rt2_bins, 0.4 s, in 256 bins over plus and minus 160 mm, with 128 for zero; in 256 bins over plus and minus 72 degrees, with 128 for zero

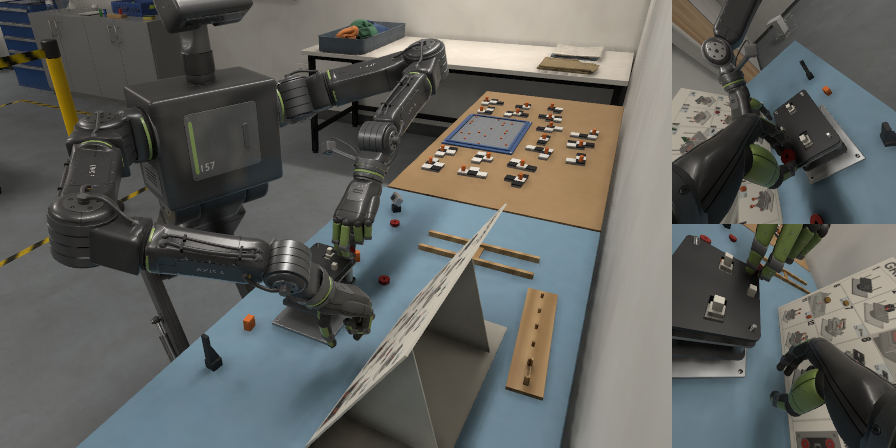R 518 -13 58, 0 0 -100, 11 99 0, 31, tips 15 24 125, 24 70 125, 6 69 125, -10 40 66, -21 39 59. L 391 105 131, 1 0 -100, -44 90 0, 16, tips 18 -32 124, 24 -63 126, 6 -62 125, -10 -42 56, -22 -41 51. Base. Camera 1053 -429 673, -69 52 -50, 61 79 -2

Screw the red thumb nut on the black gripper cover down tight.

0 128 128 128 128 128 128 173 128 128 128 128 128 128 128 128 128 128 128 128 128 128 128 128 128 128 128 128 72 254 127 128 127 128 128 128 128 128 128 128 128 128 128 128 128 128 128 128
